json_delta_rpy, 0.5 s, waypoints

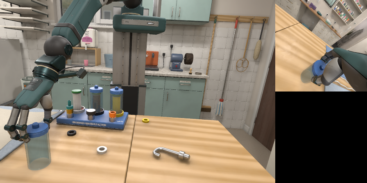R 734 -258 101, 0 0 -100, 93 -37 0, 49, tips 15 15 125, 21 79 125, 4 79 125. Base. Camera 1137 -35 325, -96 9 -26, 8 100 5

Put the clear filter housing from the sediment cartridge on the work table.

{"arm": {"position": {"x": 0.3, "y": -0.2, "z": 0.3}, "rotation": {"roll": -0.1, "pitch": 0.0, "yaw": -0.1}, "grip": 0.62, "thumb": {"thumb_x": -0.4, "thumb_y": -6.3, "thumb_z": 0.1}, "index": {"index_x": -0.1, "index_y": 5.9, "index_z": 0.1}, "middle": {"middle_x": -0.1, "middle_y": 5.6, "middle_z": 0.3}}, "base": {"forward": 0.1, "left": 0.0, "turn_left": 0.0}}
